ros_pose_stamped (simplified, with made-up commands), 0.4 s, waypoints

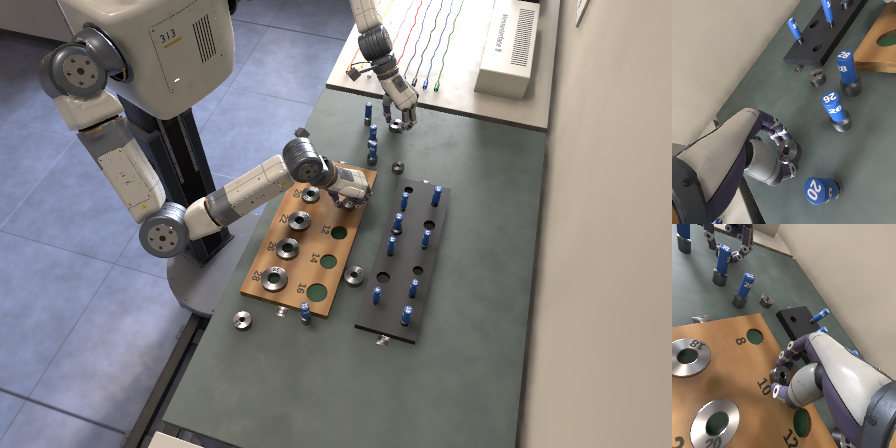R 490 75 36, 0 1 -100, 62 79 1, 24, tips 16 26 124, 24 65 125, 7 66 125, -11 42 56, -22 41 51. L 425 384 20, 0 0 -100, -99 11 0, 32, tips 15 -22 124, 24 -70 126, 6 -70 125, -10 -40 65, -21 -39 59. Camera 921 -540 1009, -35 46 -82, 80 61 0
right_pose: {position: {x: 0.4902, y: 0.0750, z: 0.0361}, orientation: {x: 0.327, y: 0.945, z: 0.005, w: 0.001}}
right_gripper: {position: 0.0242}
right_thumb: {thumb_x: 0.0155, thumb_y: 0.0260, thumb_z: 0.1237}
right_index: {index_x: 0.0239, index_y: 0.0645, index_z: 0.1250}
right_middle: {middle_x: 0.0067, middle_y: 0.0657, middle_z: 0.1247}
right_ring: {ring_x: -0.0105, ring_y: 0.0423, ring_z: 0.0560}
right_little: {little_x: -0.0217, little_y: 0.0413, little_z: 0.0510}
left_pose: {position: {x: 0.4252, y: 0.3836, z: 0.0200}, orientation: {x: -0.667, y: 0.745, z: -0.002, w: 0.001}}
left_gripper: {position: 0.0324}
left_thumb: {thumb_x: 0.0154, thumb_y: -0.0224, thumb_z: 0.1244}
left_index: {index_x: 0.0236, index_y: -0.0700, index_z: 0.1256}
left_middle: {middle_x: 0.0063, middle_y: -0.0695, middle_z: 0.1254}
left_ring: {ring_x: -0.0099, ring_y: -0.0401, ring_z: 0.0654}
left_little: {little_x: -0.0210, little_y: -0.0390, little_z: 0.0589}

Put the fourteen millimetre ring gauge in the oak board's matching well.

right_pose: {position: {x: 0.4902, y: 0.0749, z: 0.0341}, orientation: {x: 0.327, y: 0.945, z: 0.004, w: 0.000}}
right_gripper: {position: 0.0316}
right_thumb: {thumb_x: 0.0154, thumb_y: 0.0210, thumb_z: 0.1238}
right_index: {index_x: 0.0239, index_y: 0.0691, index_z: 0.1253}
right_middle: {middle_x: 0.0067, middle_y: 0.0703, middle_z: 0.1253}
right_ring: {ring_x: -0.0108, ring_y: 0.0426, ring_z: 0.0556}
right_little: {little_x: -0.0213, little_y: 0.0413, little_z: 0.0509}
left_pose: {position: {x: 0.4253, y: 0.3835, z: 0.0200}, orientation: {x: -0.667, y: 0.745, z: -0.002, w: 0.001}}
left_gripper: {position: 0.0158}
left_thumb: {thumb_x: 0.0164, thumb_y: -0.0434, thumb_z: 0.1184}
left_index: {index_x: 0.0225, index_y: -0.0590, index_z: 0.1226}
left_middle: {middle_x: 0.0061, middle_y: -0.0585, middle_z: 0.1214}
left_ring: {ring_x: -0.0099, ring_y: -0.0401, ring_z: 0.0612}
left_little: {little_x: -0.0200, little_y: -0.0400, little_z: 0.0542}
